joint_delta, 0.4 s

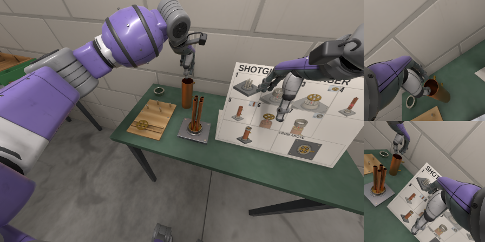R joints 126 55 -80 125 -108 80 -124, 487 -131 232, 0 0 -100, 97 26 0, 96, tips 15 -12 123, 21 106 124, 4 106 125, -13 107 122. L joints 110 35 -68 87 55 -81 46, 650 143 185, 0 0 -100, -100 1 0, 20, tips 15 -29 124, 24 -64 126, 6 -64 125, -10 -40 66. Torso joints 393. Head 17 50. Camera 173 23 449, 62 19 -76, 29 -96 0

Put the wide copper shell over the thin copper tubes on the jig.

Rt500500500 L488498496497486508512499t500501500m500500500r500500500
